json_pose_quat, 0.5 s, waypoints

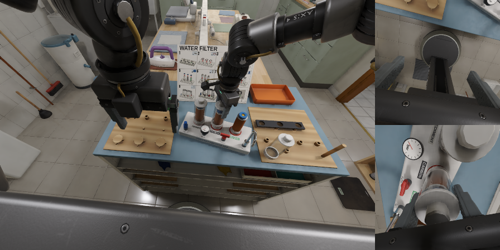R 535 -104 1030, 0 0 -100, 94 34 1, 56. L 297 110 1220, 0 0 -100, 0 -100 0, 110. Camera 124 7 1464, 59 5 -80, 9 -100 0
{"right": {"position": [0.535, -0.104, 1.030], "rotation": [0.001, 0.573, 0.819, 0.002], "gripper": 0.056}, "left": {"position": [0.297, 0.110, 1.220], "rotation": [0.000, 1.000, 0.000, -0.001], "gripper": 0.110}}

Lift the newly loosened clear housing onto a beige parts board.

{"right": {"position": [0.534, -0.112, 1.166], "rotation": [-0.003, 0.579, 0.815, 0.000], "gripper": 0.046}}
